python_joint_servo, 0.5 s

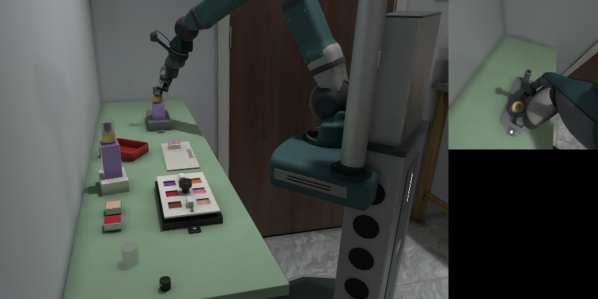R joints -2 20 100 35 64, 633 54 912, 9 55 -83, 59 -70 -40, 22, tips 15 21 124, 16 71 125, 7 44 64. Torso joints 480. Camera -290 989 1218, 54 -76 -36, -82 -57 0
arm.servo_j([-0.030, 0.345, 1.750, 0.606, 1.125])
arm.gripper.move(0.022)
arm.move_thumb(0.015, 0.021, 0.124)
arm.move_index(0.016, 0.071, 0.125)
arm.move_middle(0.007, 0.044, 0.064)
torso.move(0.480)

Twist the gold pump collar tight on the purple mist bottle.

arm.servo_j([-0.070, 0.283, 1.908, 0.209, 0.111])
arm.gripper.move(0.024)
arm.move_thumb(0.015, 0.020, 0.124)
arm.move_index(0.015, 0.074, 0.125)
arm.move_middle(0.007, 0.044, 0.074)
